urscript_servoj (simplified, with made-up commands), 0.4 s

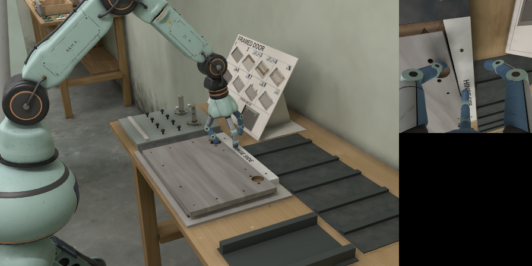R joints 4 34 95 -6 32 37, 552 -59 31, 17 -7 -98, 78 -60 18, 79, tips 0 -47 147, 41 24 147, -42 24 147. Torso joints 255. Base. Camera -71 -1340 699, 34 84 -41, 92 -40 -5
servoj([0.0745, 0.5955, 1.6645, -0.0967, 0.5505, 0.6543])
rq_move(113)
set_thumb([0.000, -0.047, 0.147])
set_index([0.041, 0.024, 0.147])
set_middle([-0.042, 0.024, 0.147])
set_torso([0.255])
set_base([0.000, 0.000, 0.0000])

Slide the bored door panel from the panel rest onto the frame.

servoj([0.0661, 0.5967, 1.6616, -0.1019, 0.5514, 0.6729])
rq_move(110)
set_thumb([0.000, -0.049, 0.147])
set_index([0.042, 0.024, 0.147])
set_base([0.000, 0.000, -0.0001])
